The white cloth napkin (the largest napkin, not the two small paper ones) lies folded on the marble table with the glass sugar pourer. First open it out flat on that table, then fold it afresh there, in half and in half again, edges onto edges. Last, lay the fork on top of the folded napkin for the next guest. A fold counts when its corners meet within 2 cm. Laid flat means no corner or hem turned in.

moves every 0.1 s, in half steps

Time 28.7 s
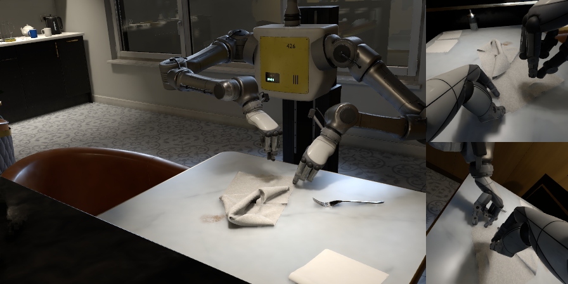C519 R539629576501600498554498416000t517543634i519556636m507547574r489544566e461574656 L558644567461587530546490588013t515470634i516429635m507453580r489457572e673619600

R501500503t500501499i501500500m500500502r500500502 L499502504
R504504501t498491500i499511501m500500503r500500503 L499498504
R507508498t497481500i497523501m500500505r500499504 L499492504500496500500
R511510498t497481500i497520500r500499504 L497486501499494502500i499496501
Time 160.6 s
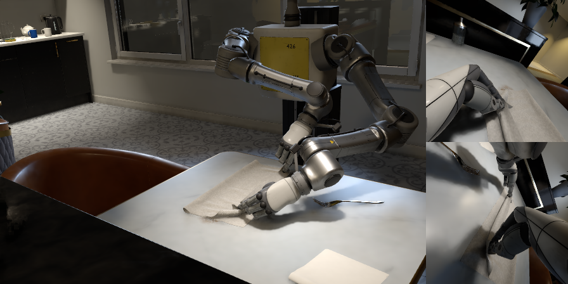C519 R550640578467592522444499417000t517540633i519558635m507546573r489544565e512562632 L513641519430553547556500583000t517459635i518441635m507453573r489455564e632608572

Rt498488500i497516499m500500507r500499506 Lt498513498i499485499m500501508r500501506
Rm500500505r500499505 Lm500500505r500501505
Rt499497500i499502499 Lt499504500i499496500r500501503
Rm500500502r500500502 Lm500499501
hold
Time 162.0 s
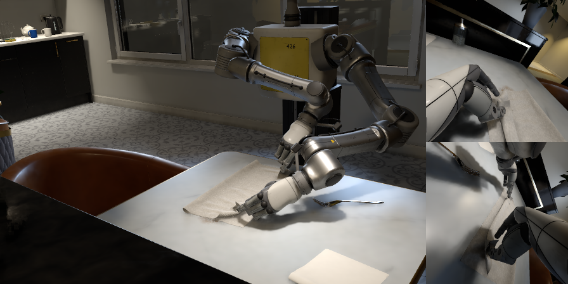C519 R551640578468592521444499417013t515529634i516572635m507547580r489544572e512561632 L514640518430554547556501583014t515471634i516428635m507453580r489457572e633607572

R504478500498500495500 L527478485496500494500
R504474500496500494500 L522472487493500491500
R502474501496500494500 L516468491491500486500
R499474504493500491500 L510468497485500477500
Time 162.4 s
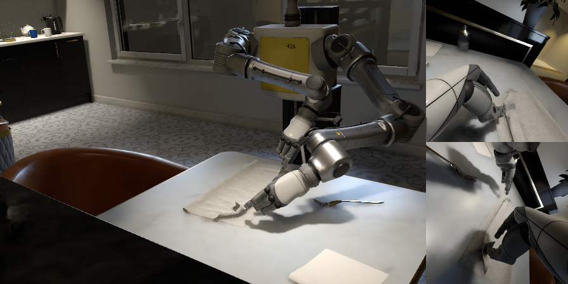C519 R552635577471594519444499417013t515529634i516572635m507547580r489544572e510559632 L519635515433560544556501583014t515471634i516428635m507453580r489457572e636602570

R493476506492500486500 L504472501483500472500
R488476508491500486500 L496472505479500471500e492458482
R488476510489500485500 L493472506479500471500e487460482
R487474512489500483500 L495472507479500471500
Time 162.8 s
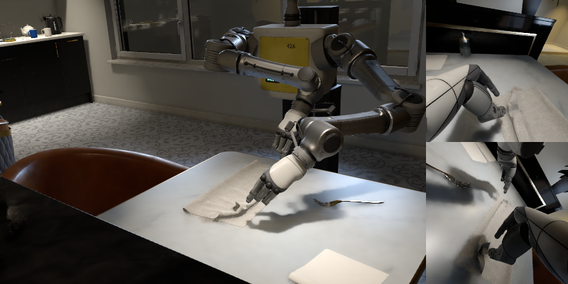C519 R550631578480597512444499417013t515529634i516572635m507547580r489544572e501556634 L519631514447578535556501583014t515471634i516428635m507453580r489457572e636594566

R487474512489500483500 L495472509481500471500
R485476511489500485500 L493472508481500471500
R488478510491500486500 L493472508481500471500
R490482509494500489500 L495478507485500477500
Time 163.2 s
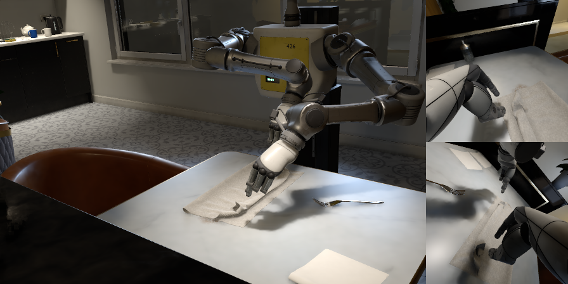C519 R548626579492600504444499417013t515529634i516572635m507547580r489544572e491554637 L519626515465591523556501583014t515471634i516428635m507453580r489457572e632588563

R493488508497500492500 L496484505489502485500
hold
R499496502 L499496502499500497500
hold
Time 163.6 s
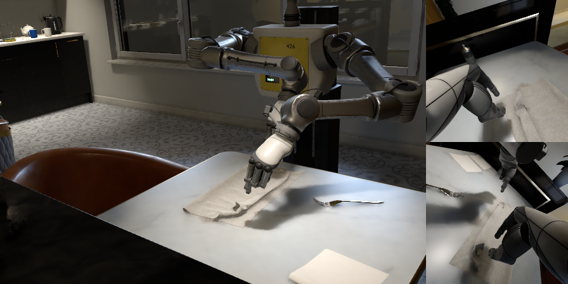C519 R547625580495600503444499417013t515529634i516572635m507547580r489544572e488554638 L519625515471594519556501583014t515471634i516428635m507453580r489457572e630586563

hold
R495502502498498499500t500502500 L490502515498500495500t500498500i500501500
R487508499499496497500t501505500i501497500 L480506529494500489500t501495500i500504500
R475516497498492495500 L463514546486502480500
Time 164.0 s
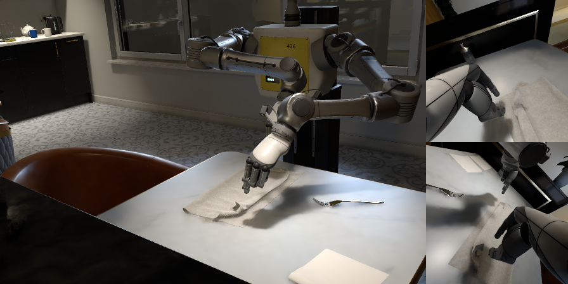C519 R547626579496600502445499416011t515532634i516571635m507547580r489544572e487554639 L517626517475595517556500583012t515469634i516429635m507453580r489457572e628586562

R467522496498488495500t500504500i500497500 L454520559482502474500t500496500i500504500
R463526496498486495500t501503500i500497500 L445524571481502471500t500497500i500504500
R465528495498488495500t501503500 L446526569481502471500t500497500i500504500
R467534498497492497500t501503500i500497500 L457530556485500477500t501497500i501504500e432508504
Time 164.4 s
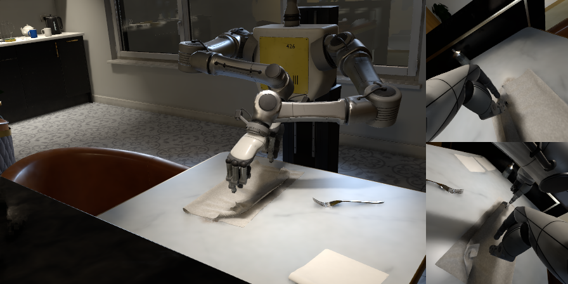C519 R540631578499600501453500412004t516536634i517568635m507547580r489544572e479558642 L508631529493600504557500582004t516464634i517434635m507453580r489457572e614588562

R470540499498494499500t501503500i500497500 L469540542491500486500t501497500i501504500
R476546501t500503500i500497500e480536512 L481546527t501497500i501504500
R482546502t500503500i500497500e488538508 L489548517t500497500i500504500
R497538497t500503500i500497500 L504538501t500497500i500504500
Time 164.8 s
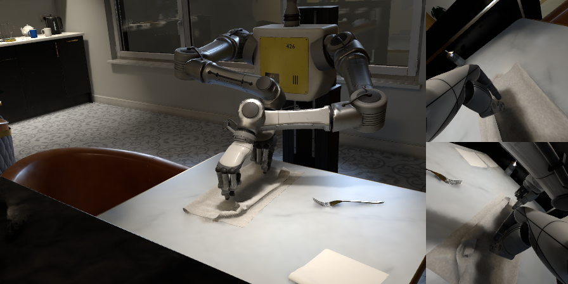C519 R535640577500600500455500411000t517540634i517564635m507547580r489544572e475564645 L504640535500600500557500582000t517460634i518439635m507453580r489457572e608593564

R515522489t500503500i500496500 L515522489t500497500i500504500
R529510485t500503500i500496500 L523510479t501497500i501505500
R534504485t500503500i500496500 L526504476t501496500
R533500487t500503500i500496500 L527500474
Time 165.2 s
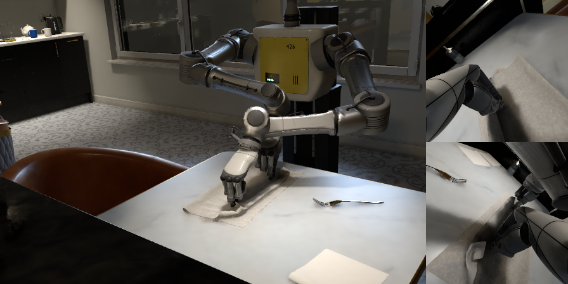C519 R539644574499600500455500411000t517544634i517560635m507547580r489544572e480567642 L507644531500600500557500582000t517457634i518443636m507453580r489457572e611594564

R533498487t500503500i500496500 L525496473t501496500i501505498
R534498489t500502499i500498499 L525496475t501495500
R533498491t501508497i502492497m500500499r500500498 L525498473t501494500
R533498493t502515495i503485495m500500496r500500497 L522498472t501493499i500504499
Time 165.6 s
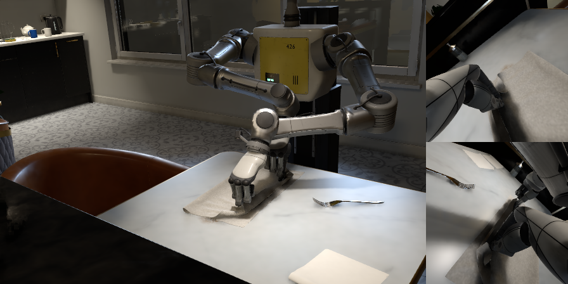C519 R546644571499600500455500411000t518545634i518558635m507547580r489544571e487567639 L513644525500600500557500582000t517456636i518443636m507453580r489457572e616593564

R534498496t502518494i503482493r500500497 L518498470t501494499
R532498506t501517494m500500497r500500497 L511498470e499490497
R531498518t502517493m500500497r500500497 L503498469t501494498i501505498e491488496
R529498526t502517493m500500497r500500497 L494496470t502487496i502511496m500500498r500500498
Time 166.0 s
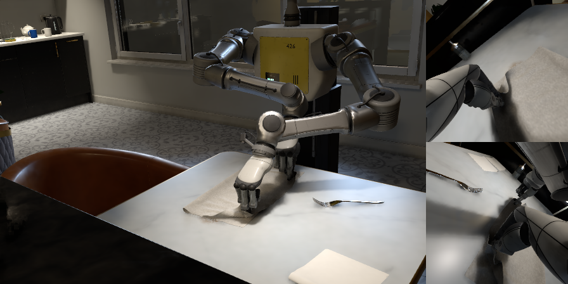C519 R553644572499600500455500411000t518546634i518556635m507547575r489544567e492568637 L515644518500600501557500582000t518454636i518442636m507453580r489457572e616591563

R527498530t502517493m500500497r500501497 L489496472t502481493i503518493m500500496r500500497
R527498530t502517494m500500497r500501497e507508498 L488496470t502479492i503520492r500500497
R527500530501498498500t502517494m500500497r500501497 L490498470t502480492m500500497r500500497
R525500529501494498500t502517493m500500497r500501497 L490498470t502481492m500500497r500500497
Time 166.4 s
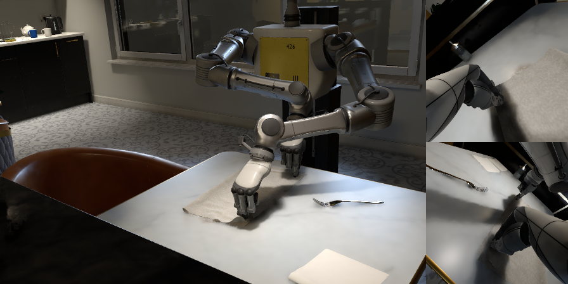C519 R559644578500600500455500411000t518546634i518556635m507547571r489545563e494569636 L513644511500600501557499582000t518452635i524443636m507453576r489457568e612590563

R525498529500490500500t502517493m500501497 L490496470t502481493m500500497r500500497
R527498530499490502500t502517493r500501498 L492498471t502482493m500500497r500499497
R528498528500488500500t502517493m500501499r500501499 L494498472t502482493m500500497r500499497
R528496528500488500500t502517493 L494494472t502482493m500500497r500499497
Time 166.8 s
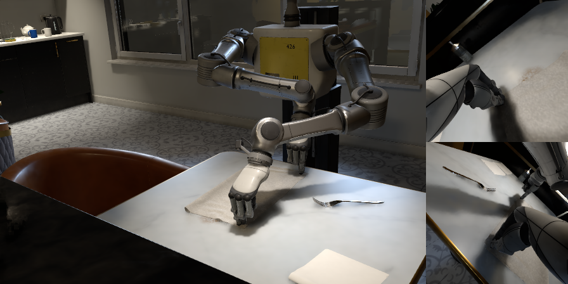C519 R564644583500600500462500407000t518546634i518557636m507548568r489546560e496568636 L511644505500600501557499582000t518451635i526443636m507452572r489456564e607589563

R524490526500488500500t502517493 L494488470t502482493m500500497r500499497
R518472526500492500500t502517494 L499470470t502482493m500499497
R504456523t502517494 L504454472t502482493r500499498
R478446517500506500500t502517493e474476507 L508446484t502482493r500499499
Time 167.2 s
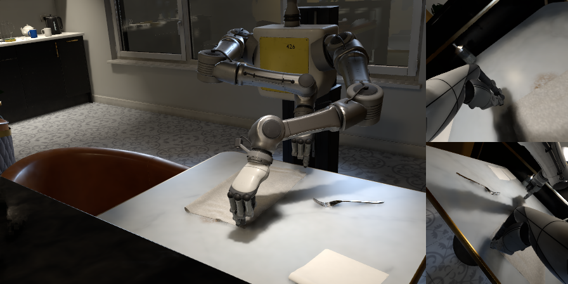C519 R568640588500600499468499405000t518546634i518557636m507548568r489546560e496564636 L511639498500600501557500582000t518451635i526443636m507452568r489454561e604586562

R456442513503512499500t502517493i503482493 L511450498498500499500t500498498i493505498m500500501r500499500
R440442507502516501500t502517493 L513452505m500501504r500501504
R438448506500516500500t503513495i503486495m500501498r500501499 L514456509t500496498i495507498m500501506r500502506
R451460505500512500500t501504498i501495498r500501498 L512466509t501489496i501513495m500500502r500501502
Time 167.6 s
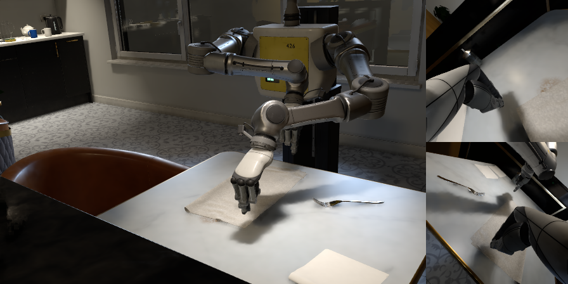C519 R557628589500600499459500409000t518546634i518557636m507549567r489547560e487558639 L513630498500600500557500582000t518455635i518443636m507452572r489455564e607581561

R466472504502508501500t500502499i500496499m500500501r500500501 L508476507t501495498i501505498m500499498r500499498
R482484502t501503498m500499504r500498504 Lt500499499i500499500m500500501r500499500
R495494502500502500500i501496498m500499505 Lm500501504r500501504
Rm500499504r500499503 L501498503m500501506r500502506
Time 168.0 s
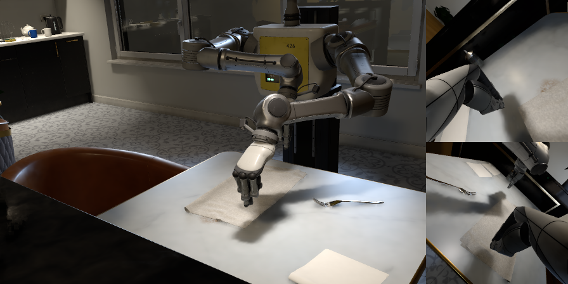C519 R552625590500600500455500411000t517544634i518556636m507548570r489545563e483555640 L514627498500600500557500582000t517458635i519446635m507453573r489455565e609580560

Rr500499502 Lm500500505r500501505
Rt501503499i500501500m500500503r500499503 Li500499500m500500504
Rm500500503r500499503 Lr500500502
Rm500500503r500500503
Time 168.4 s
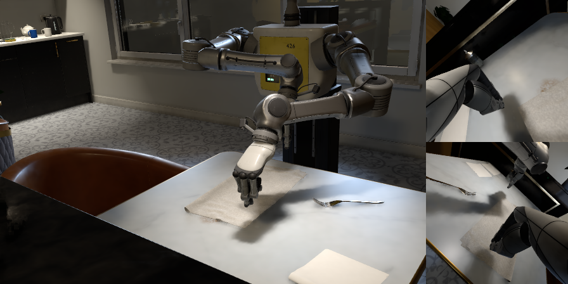C519 R553625590500600500455500411000t517542634i519554635m507548574r489544566e483555640 L514627498500600500557500582000t517458635i519446635m507453579r489456570e609580560

Rm500500503r500500502
Li500498500
Rr500500501
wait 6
Lt501497499
Rt501503498i500502500
hold
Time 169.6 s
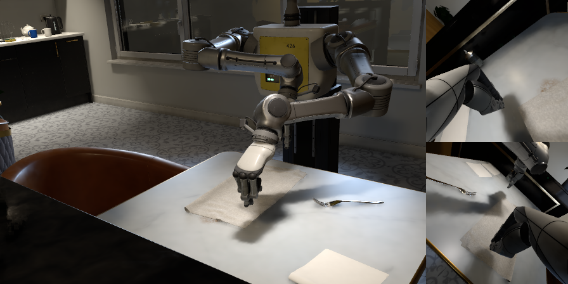C519 R553625590500600500455500411000t517542634i519554635m507547577r489544568e483555640 L514627498500600500557500582000t517459635i519446635m507453579r489456571e609580560

Rt501504498i500501500
Rt501505499m500500499r500500499 Lt501496499
Rt501505499m500500498r500500498
Ri500501500m500500497r500500498
Rr500500498
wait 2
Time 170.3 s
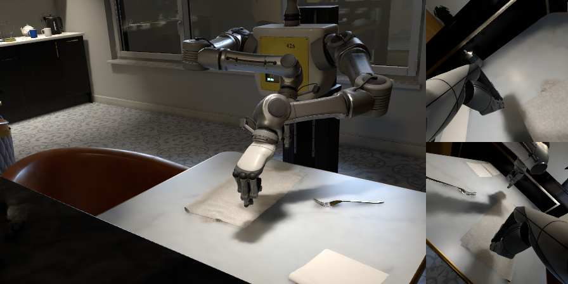C519 R553625590500600500455500411000t517542634i519554635m507548574r489544565e483555640 L514627498500600500557500582000t517459635i519446635m507453579r489456571e609580560

Lt501497499
hold
Rt501504498
Lt501496499
Lr500500499
Ri500502500
Ri500502500
Ri500502500
Ri500502500
Ri500502500
Ri500502500
Rt501504499i500502500
Ri500502500
hold
Lt501497498
hold
Lt501496499m500500499
Lt501494498i500500499m500500498r500500499
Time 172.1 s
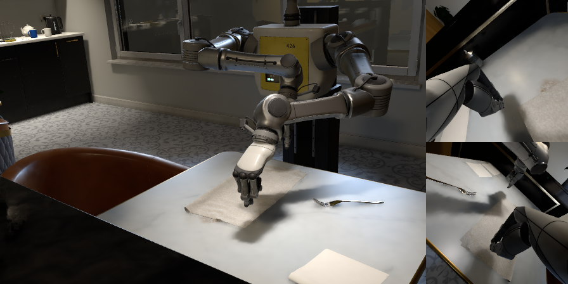C519 R553625590500600500455500411000t517541633i519554635m507548574r489544565e483555640 L514627498500600500557500582000t517459634i519446635m507453579r489456570e609580560

R493498502499498502500t501502499i500504501 L500496504500502500500t501496499i500498500
R482496497497492503500t499493500i499513502m500500502r500500502 L500496504500508500500t499506500i499489502m499500500r501500500
R467494492493484506500t497482500i498527503m500499505r500499505 L500496506497516501500t497517500i498478502m500500502r500500502
R446494486492476510500t497479500i497529502m500500506r500499505 L499498508496524500500t497520500i498474501m500500503
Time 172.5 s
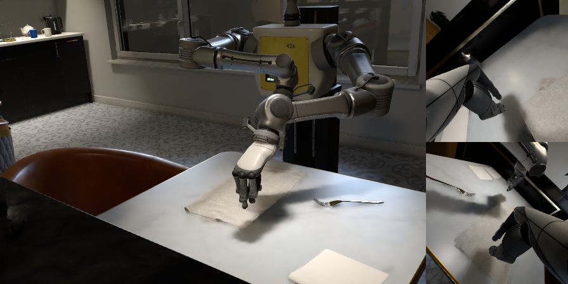C519 R548624588497600497462496407012t515530634i518570639m507547578r489543569e480554642 L514627499500600499563501577011t515469634i518432638m507453579r489456570e610580560

R432492481489470511500t498486500i498521500m500500504 L498498510496530500500i499481499m500500502e510492497
R426492480487466512500t499495500i498510498 L498496512497534501500t499506499i499491498
R426492480487466512500i499502497r500500501 L499496513497534501500t500501500i499498499
R427492478489466513500t500501501i500497498 L500496511497534501500i499501500
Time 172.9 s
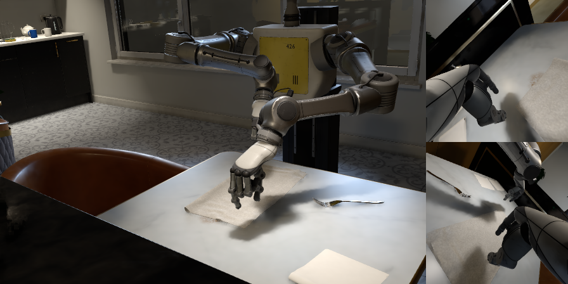C519 R532623583490599487486486402028t514521634i516582637m507547580r489543571e468550650 L514627501499600497580503560027t514479634i516419636m507453580r489456571e613578560

R430494475489466513500 L501498509497534501500t500499500i500501500
R432496472488466515500t500502500 L501496509497534501500i500501500
R437498467490466515500 L500496511497534501500t500499500
R442500463494468517500i499499500 L500496511496534500500
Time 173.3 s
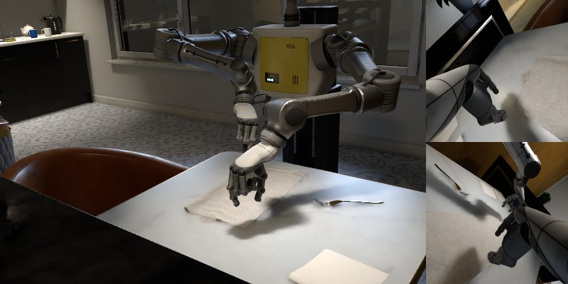C519 R519623576483596477512479403024t514523634i517580636m507547580r489543572e458547658 L514627502498600495592504538025t514478634i516420636m507453580r489456571e614577560

R447500458495468518500i500499499 L500498511496532500500
R449502455495468518500i500499499 L500498511497532501500t500499500
R451504454495466518500 L498498510497534501500
R450504453497466518500t500501500i500499500 L498498510497534501500
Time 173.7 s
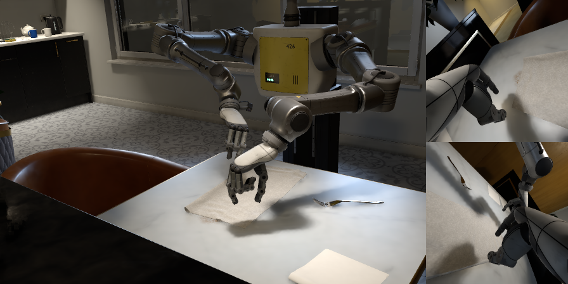C519 R508624565476592470538480410024t514523634i517579635m507547580r489543572e456543661 L514627503495600493599506515025t514477634i516420636m507453580r489456571e614577560

R449502455497468520500 L498498510496534499500
R451504455495468518500e531460482 L498498510496534499500
R456506458496468516500e564434462 L498498510498532499500
R462506460494472515500e610410442 L498500510497528501500
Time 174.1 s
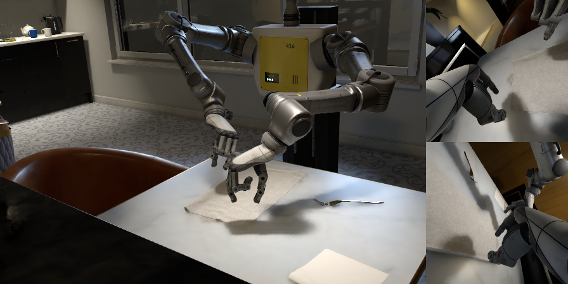C519 R497625555472588462560485421022t514524634i517578635m507547580r489543572e463534657 L513628505493599492599506492024t514477634i516420636m507453580r489456571e610576560

R466502461494476515500e640420431 L496500509497526501500
R464504460497478514500e635460434 L493508512496526499500
R457510449497480514500e606510442 L485514516494530498500
R460524442499480513500e573554449 L478520517494532498500
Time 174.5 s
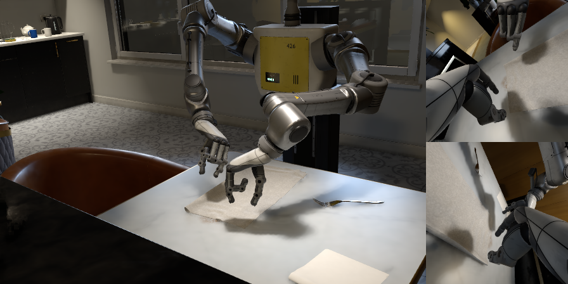C519 R489627545471585455573490432022t514524634i517578635m507547580r489543572e487524645 L511630507492599490596505471024t514477634i516420636m507453580r489456571e604577560

R464536437500482511500e548586454 L477522515494532498500
R469538437500484511500e535602460 L478522513494532498500
R470538437499486513500e524618466 L479524516494532498500
R475532448498490510500e517616477 L482518514494528498500
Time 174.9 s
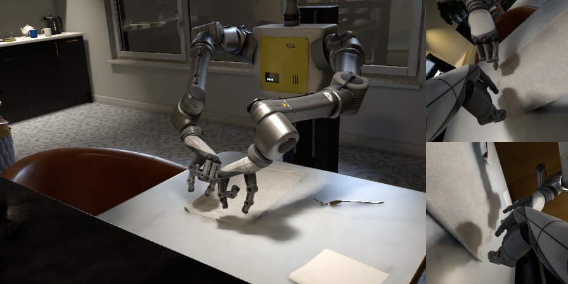C519 R483635531470583453581496442022t514524634i517578635m507547580r489543572e495542637 L506636509490599488586503450024t514477634i516420636m507453580r489456571e592578563

R482524463497494507500e515600484 L487512512496520499500
R490514481498496506500e507570492 L494504510499512497500
R495506496
L502496507498500499500
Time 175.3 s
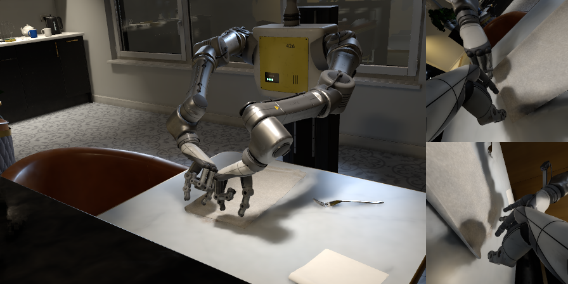C519 R481637526469582452583498444022t514524634i517578635m507547580r489543572e497554635 L505637509490599489582502443024t514477634i516420636m507453580r489456571e583577565

hold
hold
R500498504
hold
L501496509
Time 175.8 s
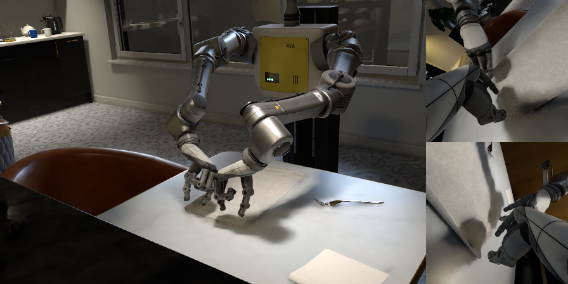C519 R481637526469582452583498444022t514524634i517578635m507547580r489543572e497554635 L505637509490599488583502444024t514477634i516420636m507453580r489456571e584577565

L505496510
L505496510
hold
hold
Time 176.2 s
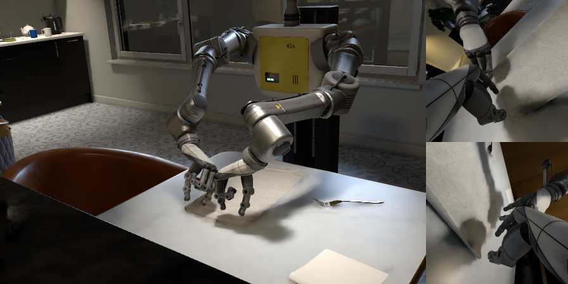C519 R481637526469582452583498444022t514524634i517578635m507547580r489543572e497554635 L505637510490599488583502444024t514477634i516420636m507453580r489456571e586577565

Rt500499500
Rt500502500i499497500 Lt501497500i500503500
Rt500504499i500495499m500500499r500500499 Lt501495499i500506499m500500499
Rt500501500i500499500m499500500r500501500 Lt500499500i500502500m499500500
Rt500501500i500498500r500501500 Lt500499500i500502500m500500501
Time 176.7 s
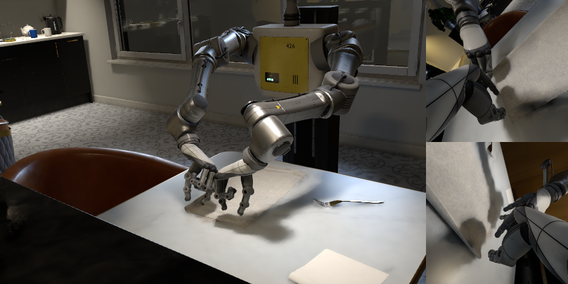C519 R481637526469582452583498444019t515526634i517575635m506547580r489544571e497554635 L505637510490599488583502444020t515474634i517423636m506453580r489456571e586577565

R502500507t500508499i501491499m500500498r500500498 L502500505t501493499i501509498m500500498r500500498
R503506508t500500501i499500500m501500500r500499500 L504504506t500500501i499500500m501500500r500500501
R503514508m500500501 L503512508r500500501
R505522508t499496501i499505501r500500501 L505520508t499504501i499495501
